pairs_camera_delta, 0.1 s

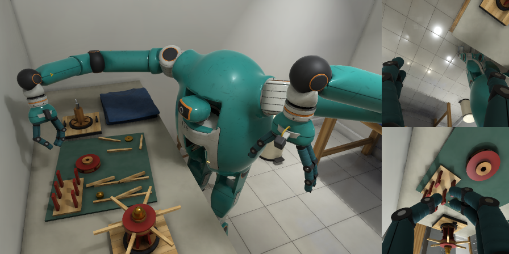R -495 61 953, 14 92 36, 58 -37 72, 10, tips 0 -14 145, 12 14 146, -12 14 146. L 212 96 627, -4 82 57, -75 -40 53, 126, tips 0 75 145, 12 -74 147, -12 -74 147. Base. Camera 792, 4 -82 -57

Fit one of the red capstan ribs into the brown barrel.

R: position x=+3 y=+54 z=-4 rotation rx=-1.5 ry=+1.8 rz=-0.1 grip=+3 thumb thumb_x=+0 thumb_y=-3 thumb_z=+1 index index_x=+0 index_y=+2 index_z=+1 middle middle_x=+0 middle_y=+1 middle_z=+1 | L: position x=+0 y=+0 z=+0 | base forward=+0 left=+0 turn_left=+0.0
